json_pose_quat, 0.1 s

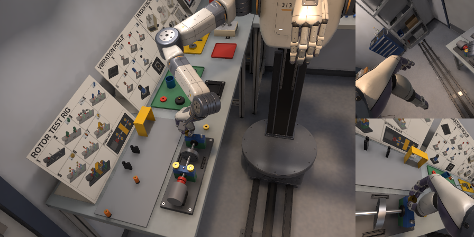R 538 -350 101, 1 0 -100, -44 -90 0, 15, tips 17 31 124, 24 60 125, 6 62 125, -10 43 56, -22 42 51. L 508 -7 487, 0 0 -100, -100 0 0, 96, tips 15 12 123, 21 -106 124, 4 -106 125, -13 -107 122, -28 -104 102. Base. Camera 1190 -36 948, -61 -32 -73, -30 94 -16
{"right": {"position": [0.538, -0.350, 0.101], "rotation": [0.000, -0.974, 0.225, -0.004], "gripper": 0.015, "thumb": [0.017, 0.031, 0.124], "index": [0.024, 0.060, 0.125], "middle": [0.006, 0.062, 0.125], "ring": [-0.010, 0.043, 0.056], "little": [-0.022, 0.042, 0.051]}, "left": {"position": [0.508, -0.007, 0.487], "rotation": [0.000, -0.707, 0.707, 0.000], "gripper": 0.096, "thumb": [0.015, 0.012, 0.123], "index": [0.021, -0.106, 0.124], "middle": [0.004, -0.106, 0.125], "ring": [-0.013, -0.107, 0.122], "little": [-0.028, -0.104, 0.102]}, "base": [0.000, 0.000, 0.000]}

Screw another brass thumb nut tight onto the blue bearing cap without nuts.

{"right": {"position": [0.538, -0.349, 0.101], "rotation": [-0.001, -0.976, 0.219, -0.001], "gripper": 0.000, "thumb": [0.018, 0.050, 0.117], "index": [0.023, 0.051, 0.122], "middle": [0.006, 0.051, 0.121], "ring": [-0.010, 0.044, 0.056], "little": [-0.021, 0.041, 0.052]}}
